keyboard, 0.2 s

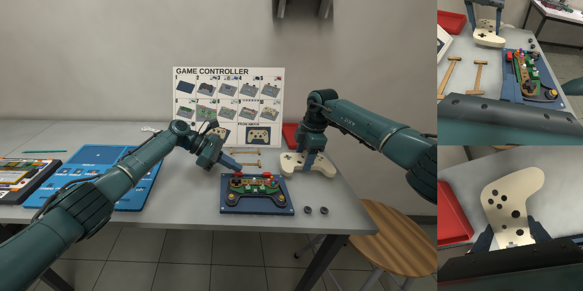R 284 418 505, 0 100 0, -4 0 -100, 69. L 58 401 446, 85 48 -20, -23 1 -97, 0. Base. Head 0 36. Camera 448, 0 58 81, 100 0 0

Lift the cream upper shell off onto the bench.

R> a1 f7 x10
